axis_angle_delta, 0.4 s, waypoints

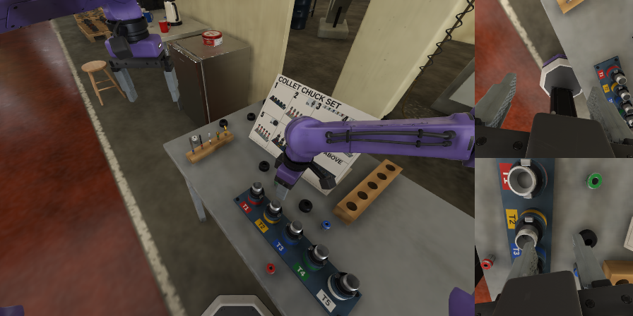R 429 -144 999, 1 0 -100, 77 -64 1, 48. L 548 202 1233, 0 0 -100, 0 -100 0, 94. Base. Head 0 49. Camera 128 -1 1476, 66 0 -75, 0 -100 0

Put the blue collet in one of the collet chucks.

right position: -5.0 -10.8 -1.5; rotation: -0.03 0.02 -1.00 15.1; gripper: 5.1
left position: 0.0 0.0 0.0
base: 0.0 0.0 0.0
